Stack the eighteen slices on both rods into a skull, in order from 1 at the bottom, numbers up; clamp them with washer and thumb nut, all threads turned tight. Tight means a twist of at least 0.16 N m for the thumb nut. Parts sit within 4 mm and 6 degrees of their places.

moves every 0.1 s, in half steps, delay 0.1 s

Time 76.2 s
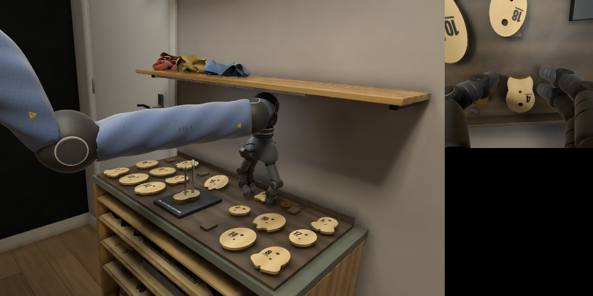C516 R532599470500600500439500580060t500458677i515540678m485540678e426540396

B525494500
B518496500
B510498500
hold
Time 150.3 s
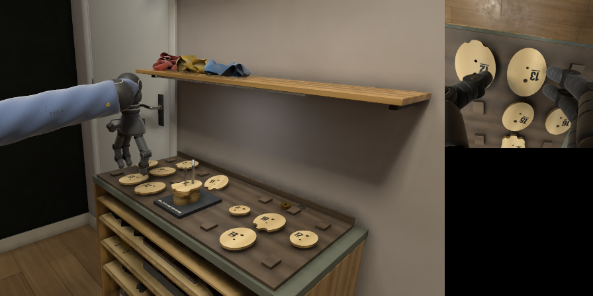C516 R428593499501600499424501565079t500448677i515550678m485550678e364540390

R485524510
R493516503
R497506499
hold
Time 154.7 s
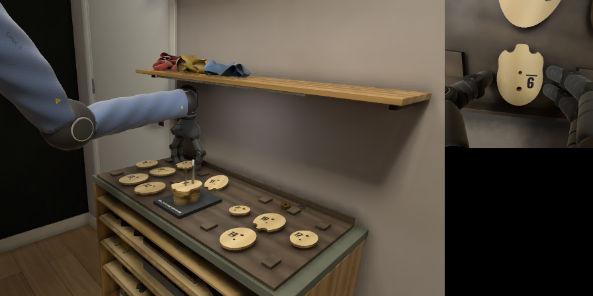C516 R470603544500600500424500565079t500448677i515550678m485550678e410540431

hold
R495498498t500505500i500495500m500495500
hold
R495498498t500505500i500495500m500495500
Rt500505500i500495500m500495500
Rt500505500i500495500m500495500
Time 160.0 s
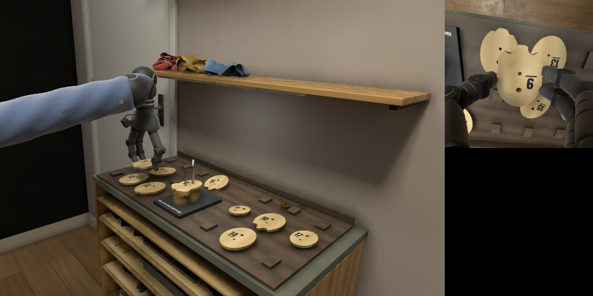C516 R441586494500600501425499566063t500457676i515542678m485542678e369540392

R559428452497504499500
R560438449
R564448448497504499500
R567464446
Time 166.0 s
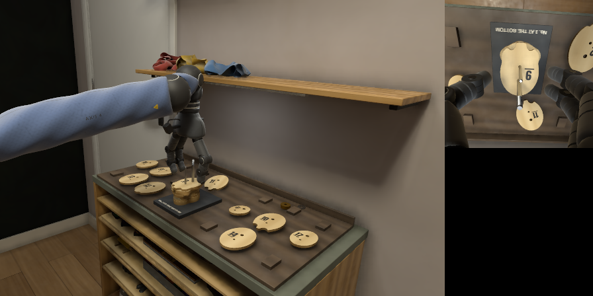C516 R478580465500600501430499571083t500447676i515552678m485552678e384540383

R499428498
R512448488
R526468475
R545488454
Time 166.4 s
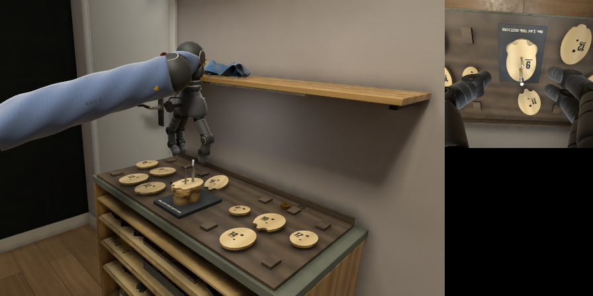C516 R480568464500600501430500571083t500447676i515552678m485552678e383537388

R561498442
R572510432
R574520432499498498500
R570534433
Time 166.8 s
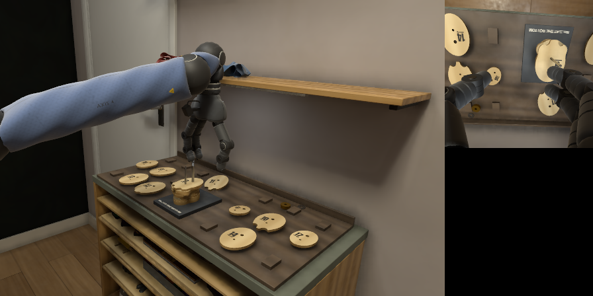C516 R494569451499600500430499571083t500447676i515552678m485552678e390536385

R566546438
R562558439
R559564443
R556566446499498498500
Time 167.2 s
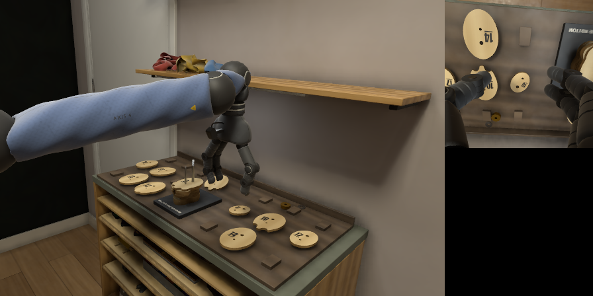C516 R507579440499600500429500570083t500447676i515552678m485552678e400535376

R556566446
R555560452
R553548466
R552530497501498497500
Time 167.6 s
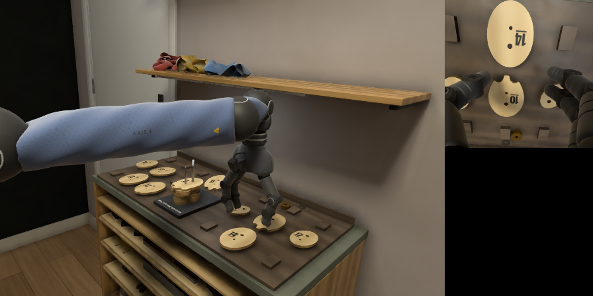C516 R521595428499600499428500570083t500447676i515552678m485552678e410533366

R551514524
R545502534
R535496532
R523492525
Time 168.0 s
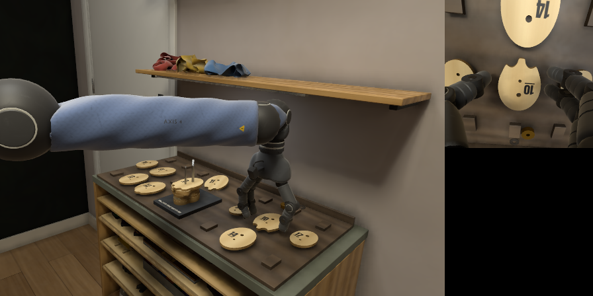C516 R532599432499600499428500569083t500447676i515552678m485552678e423523365

R512492516
hold
hold
hold
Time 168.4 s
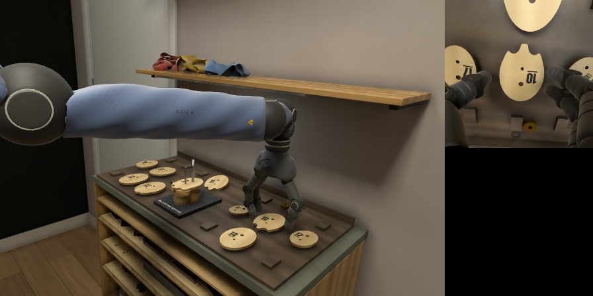C516 R535598435500600499428500569083t500447676i515552678m485552678e428517367

hold
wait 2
R496494502
hold
hold
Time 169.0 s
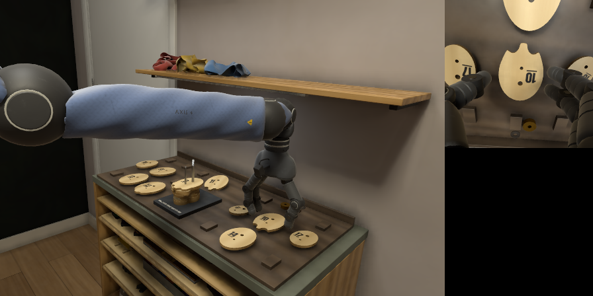C516 R535598436500600500428500569083t500447676i515552678m485552678e428518367

hold
R493500499i500501500
R491504500
R492508502
R496508500502502499500
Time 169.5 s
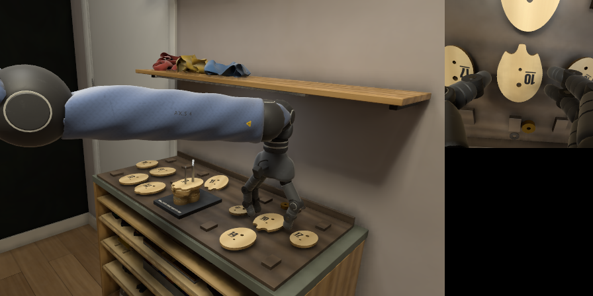C516 R534599436500600500428500569083t500447676i515552678m485552678e427518367

R497508499
R497506499
hold
hold
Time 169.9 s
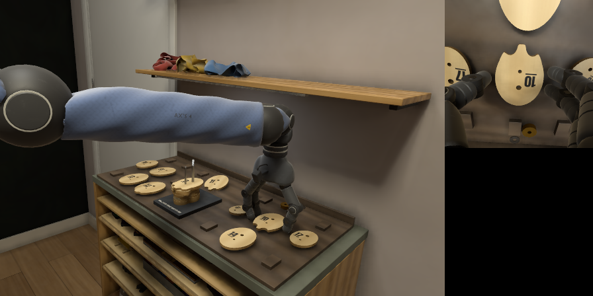C516 R534602436500600500428500570083t500447676i515552678m485552678e427518366

hold
Rt500505500i500495500m500495500
hold
Rt500505500i500495500m500495500
Rt500505500i500495500m500495500
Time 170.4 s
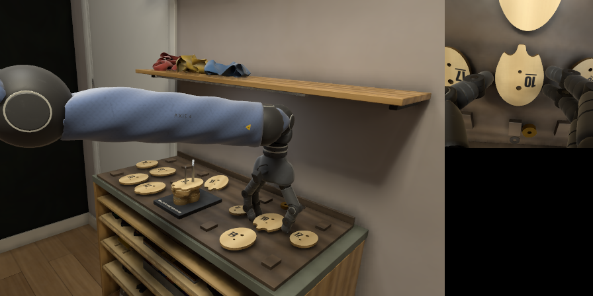C516 R534602436500600500428500570076t500450676i515549678m485548678e427518366

Rt500505500i500495500m500495500
Rt500505500i500495500m500495500
Rt500501500i500499500m500499500
Rt500505500i500496500m500496500
Rt500511498i500493499m500492499
Rt500515497i500489498m500489498
hold
Rt500515497i500488498m500488498
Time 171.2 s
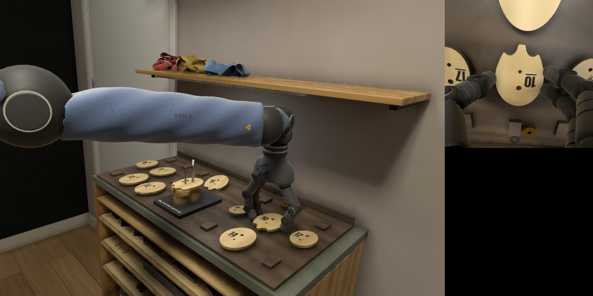C516 R534602436500600500428500570068t500455676i515545678m485545678e427518366

Rt500515498
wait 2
R494482496
R488470494
R475474481
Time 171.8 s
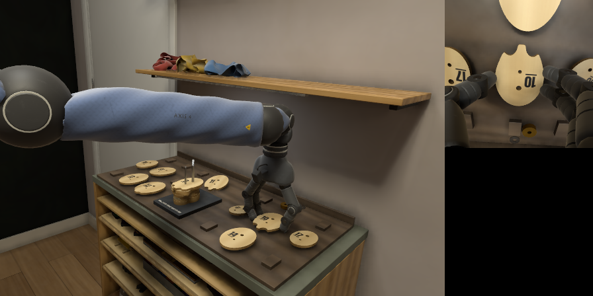C516 R534601436500600500428500570067t500455676i515544678m485545678e427519366

R458486467
R444488462
R438482468
R437464494499500503500
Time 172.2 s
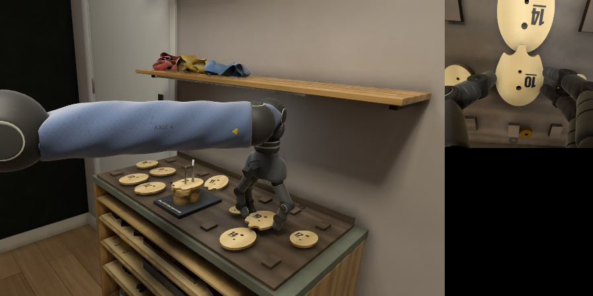C516 R528598431501600501428500570067t500455677i515544678m485545678e417529363

R439446525
R438432547
R435426555
R436422557
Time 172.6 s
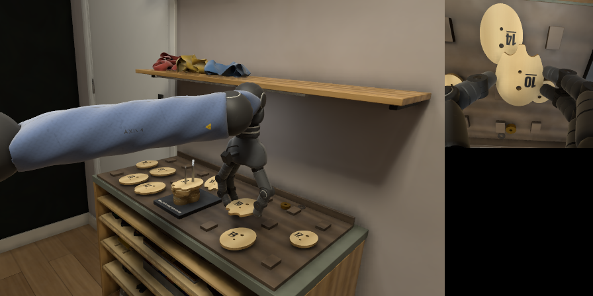C516 R514588432501600501428500570067t500455677i515544678m485545678e405535369

R436422557
R435430560
R432442561
R429458565
